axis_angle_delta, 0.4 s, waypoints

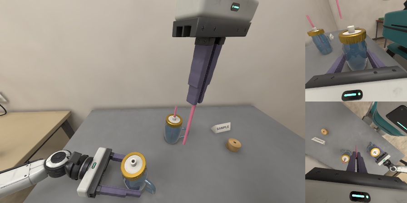R 347 -135 343, 0 0 -100, -37 93 0, 7. L 318 15 52, -17 -95 -26, -99 17 0, 80. Base. Camera 158 -11 462, 83 -11 -54, -13 -99 0

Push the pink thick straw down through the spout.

right position: -2.6 15.9 -0.4; rotation: 1.00 0.00 0.04 0.4; gripper: 0.4
left position: 0.0 0.0 0.0; rotation: 0.97 0.23 -0.09 0.2; gripper: 7.2
base: 0.0 0.0 0.0
